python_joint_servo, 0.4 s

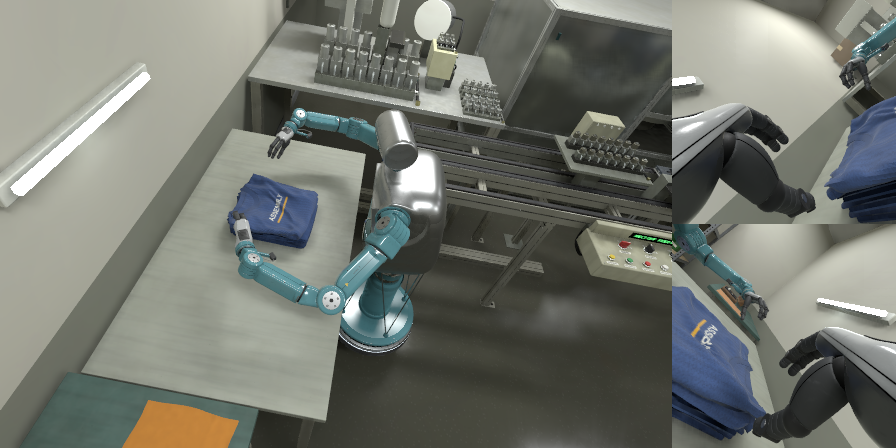R joints 74 52 -54 76 136 -58 -77, 613 -216 179, 29 54 -79, 16 78 60, 68, tips 15 5 124, 21 89 126, 4 88 125. L joints 53 49 -29 81 128 -49 -68, 624 232 175, 39 -63 -67, -35 57 -74, 67, tips 15 -5 125, 21 -88 126, 4 -88 126. Torso joints 222. Base. Camera 267 1103 1219, 1 -69 -73, -98 -15 13
right.servo_j([1.298, 0.910, -0.946, 1.328, 2.369, -1.005, -1.343])
right.gripper.move(0.068)
right.move_thumb(0.015, 0.005, 0.124)
right.move_index(0.021, 0.089, 0.126)
right.move_middle(0.004, 0.088, 0.125)
left.servo_j([0.933, 0.850, -0.510, 1.422, 2.234, -0.859, -1.179])
left.gripper.move(0.067)
left.move_thumb(0.015, -0.005, 0.125)
left.move_index(0.021, -0.088, 0.126)
left.move_middle(0.004, -0.088, 0.126)
torso.move(0.222)
base.move(0.000, 0.000, 0.000)

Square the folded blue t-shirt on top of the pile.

right.servo_j([1.298, 1.029, -0.942, 1.485, 2.353, -0.926, -1.210])
right.gripper.move(0.070)
right.move_thumb(0.015, 0.004, 0.124)
right.move_index(0.021, 0.089, 0.125)
right.move_middle(0.004, 0.089, 0.125)
left.servo_j([0.927, 0.998, -0.530, 1.583, 2.206, -0.779, -1.024])
left.gripper.move(0.070)
left.move_thumb(0.015, -0.004, 0.125)
left.move_index(0.021, -0.089, 0.125)
left.move_middle(0.004, -0.089, 0.126)
